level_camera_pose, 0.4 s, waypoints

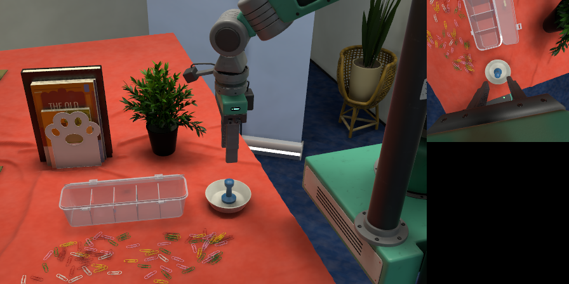R 32 600 913, -1 100 0, -14 0 99, 48. Camera 746, 0 54 84, 100 0 0
R508650478499600500486500599048

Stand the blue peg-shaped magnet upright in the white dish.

R508647478500600499486501599048
